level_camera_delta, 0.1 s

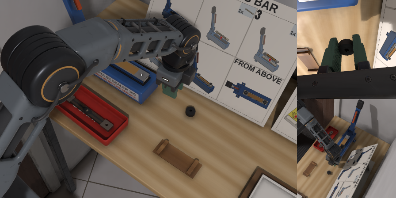R 79 746 569, 0 100 1, 53 -1 85, 23. Camera 815, 2 81 58, 100 -2 0

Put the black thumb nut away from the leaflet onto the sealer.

R465470522500482500495
